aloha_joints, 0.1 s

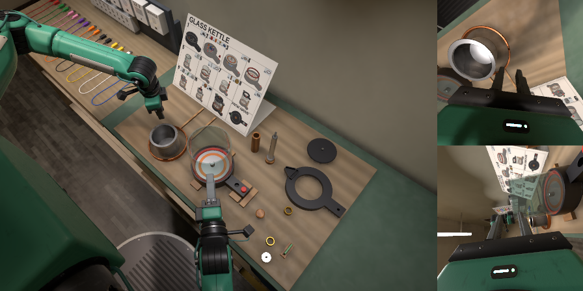R joints -17 40 -29 132 -157 4 -90, 412 -97 191, 71 71 0, 0 0 -100, 34. L joints 79 52 -102 112 -107 73 24, 517 249 120, 5 1 -100, 64 77 4, 26. Torso joints 728. Base. Camera 217 -350 916, 35 37 -86, 65 -75 -6
[1.382, 0.911, -1.773, 1.959, -1.868, 1.278, 0.413, 0.23, -0.296, 0.704, -0.509, 2.297, -2.735, 0.066, -1.572, 0.31, 0.728, 0.000, 0.000, 0.000]

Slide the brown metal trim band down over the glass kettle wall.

[1.373, 0.909, -1.775, 1.953, -1.875, 1.270, 0.412, 0.19, -0.296, 0.704, -0.509, 2.297, -2.735, 0.066, -1.572, 0.31, 0.728, 0.000, 0.000, 0.000]
